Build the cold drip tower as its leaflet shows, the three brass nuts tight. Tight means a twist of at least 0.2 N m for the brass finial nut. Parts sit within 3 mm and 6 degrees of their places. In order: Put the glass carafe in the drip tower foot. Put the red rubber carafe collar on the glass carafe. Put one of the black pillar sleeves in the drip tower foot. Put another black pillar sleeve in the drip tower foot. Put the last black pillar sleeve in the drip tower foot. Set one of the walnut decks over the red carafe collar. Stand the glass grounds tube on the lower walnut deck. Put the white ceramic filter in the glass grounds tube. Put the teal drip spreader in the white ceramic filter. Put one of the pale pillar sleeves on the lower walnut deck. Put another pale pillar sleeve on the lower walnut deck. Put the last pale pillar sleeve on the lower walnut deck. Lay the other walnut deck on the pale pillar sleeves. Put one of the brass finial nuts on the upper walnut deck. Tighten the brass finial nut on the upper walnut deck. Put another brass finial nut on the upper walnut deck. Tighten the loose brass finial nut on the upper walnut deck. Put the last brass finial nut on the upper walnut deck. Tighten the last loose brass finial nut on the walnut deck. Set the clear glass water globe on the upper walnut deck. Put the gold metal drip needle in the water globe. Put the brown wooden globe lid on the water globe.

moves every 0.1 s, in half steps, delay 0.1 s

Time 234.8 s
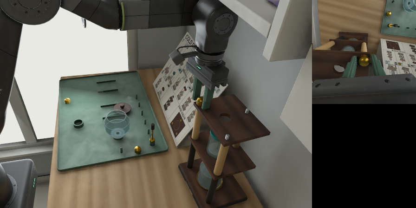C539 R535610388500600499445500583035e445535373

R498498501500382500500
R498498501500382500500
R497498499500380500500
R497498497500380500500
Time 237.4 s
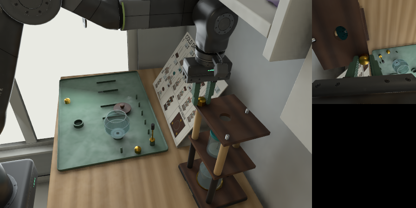C539 R535610389500600499400500501025e445535373

R496500495500622500500
R496500495498622501500
R493500494498620501500
R494500496500620500500
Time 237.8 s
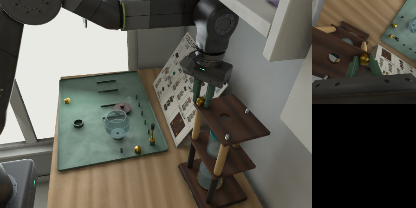C539 R535610389500600499438501579025e445535373

R492500497500622500500
R492500497500622500500
R495500498500620500500
R497500499500620500500
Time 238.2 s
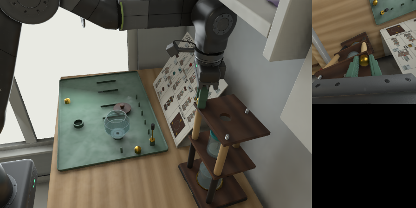C539 R534610389500600499523501597024e444534372

R497500497500622500500
R498500496500622500500
R498500496500620500500
R497500495500620500500
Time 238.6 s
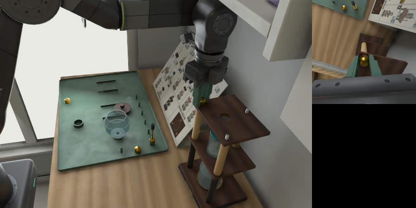C539 R534610389500600499585501553024e444535373

R497500495500620500500
R496500495500622500500
R495500494500622500500
R495500494499620498500
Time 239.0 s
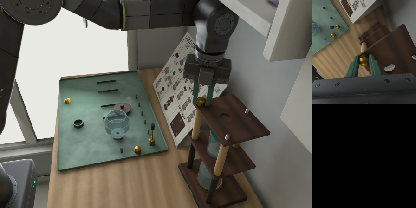C539 R534610389499600500594501467024e445535373

R495500494499612498514
R493500494500572500511
R493500494
R493500494498506501500
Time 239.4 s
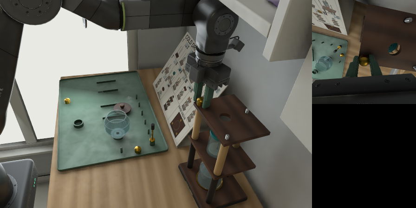C539 R534611389500600500556500417035e445535372

R499498498498494501500
R501500502500454500500
R498500501500412500500
R497498499500392500500
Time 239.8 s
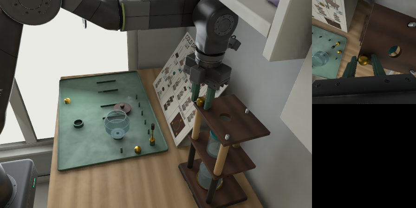C539 R534611388500600500579500439035e445535373

R497498499500388500500
R497498499500390500500
R497498499501390502500
R497498499501388502500
